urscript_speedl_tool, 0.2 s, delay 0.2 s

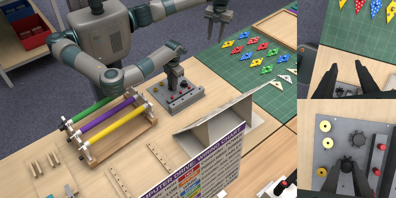R 72 1022 954, 0 100 0, 56 0 -83, 28. L 303 843 1122, 0 100 0, 86 0 -51, 45. Base. Camera 1902, -4 76 65, 100 6 0

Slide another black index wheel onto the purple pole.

speedl(in_tool([-0.002, 0.005, -0.060, 0.00, 0.00, 0.00]), a=5) # right
rq_move(254) # right
speedl(in_tool([0.000, 0.000, 0.000, 0.00, 0.00, 0.00]), a=5) # left
rq_move(165) # left
set_base([0.000, 0.000, 0.00])
